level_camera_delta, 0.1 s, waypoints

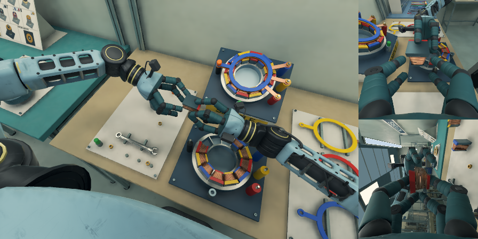R 46 385 284, -92 -8 39, -8 100 3, 26, tips 19 -19 130, 19 23 131, -19 6 130, -19 -3 130. L 2 395 321, 84 42 -34, -38 0 -93, 44, tips 18 30 131, 19 -30 131, -19 -29 131, -19 29 131. Base. Camera 1446, 0 83 55, 100 0 0

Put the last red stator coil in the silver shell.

R499499500500500500485t500524488i500460478m500467475r500534473 L482494507500500501499t500500500i500500500m500500500r500500500 B500500500
